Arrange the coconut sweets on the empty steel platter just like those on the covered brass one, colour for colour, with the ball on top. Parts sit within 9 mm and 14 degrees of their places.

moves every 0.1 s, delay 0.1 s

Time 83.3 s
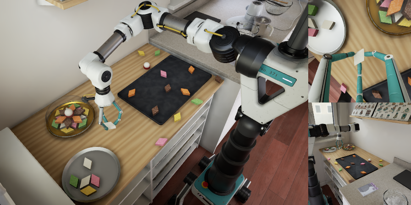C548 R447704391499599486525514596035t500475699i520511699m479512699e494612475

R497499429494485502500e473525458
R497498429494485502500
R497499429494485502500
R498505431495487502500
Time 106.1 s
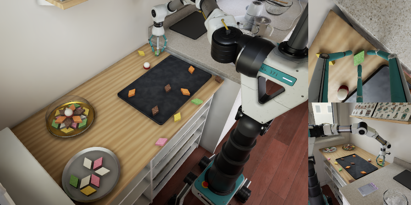C548 R509720569499600500585501448056t500466700i530517699m471517699e561599510

hold
hold
R500498497
R500498496
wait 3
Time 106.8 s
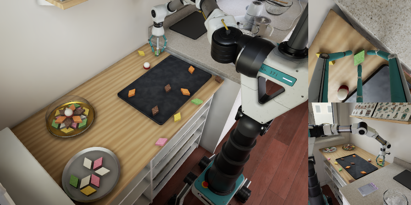C548 R509720568499600500585501448056t500466700i530517699m471517699e561599510

R500499497
R500499496t500503500i498499500m502499500
Rt500506500i496498500m504498500
Ri496498500m504498500
R500498497t500506500i496498500m504498500
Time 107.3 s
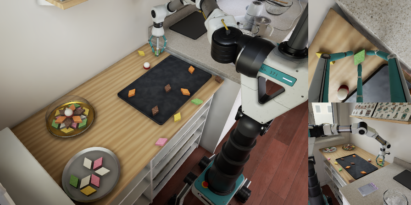C548 R509721568499600500585501448047t500471700i526515699m474515699e561599510

Rt500506500i496498500m504498500
Rt500506500i496498500m503498500
Rt500506500i496498500m503498500
Rt500502499i499499499m500499500
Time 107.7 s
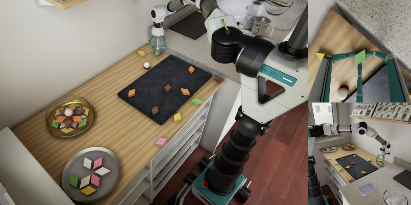C548 R508720568499600500585501448039t500477700i523514700m477514699e561599510

Rt500505498i494495498m506496498
Rt500508497i491493497m509494497
Ri491494498
Rt500507498
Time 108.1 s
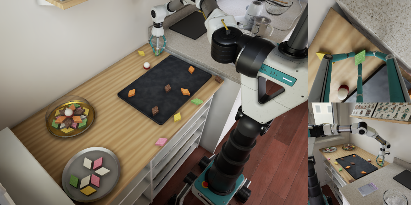C548 R508720568499600500585501448037t500477699i522514699m478514699e561599510

Ri492494498
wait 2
R501495498
R501491498
R500482496
R499474493500499500500
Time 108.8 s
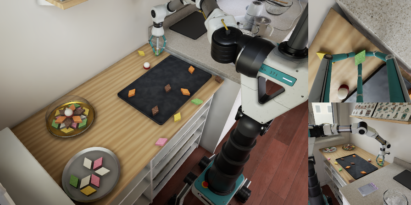C548 R508719568499600500585501448037t500477699i522514699m478514699e561597510

R496467482500496500500
R492463470500492501500
R487465456499487502500
R482470445498484502500
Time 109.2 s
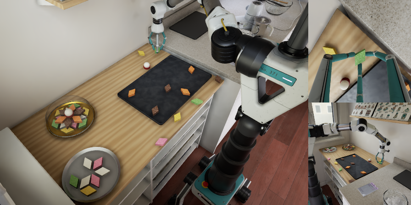C548 R507710563498600500588501452037t500477699i522514699m478514699e563586508

R479480438498481502500
R477489433498479502500
R475495430498478502500
R474497428498478503500e492490497
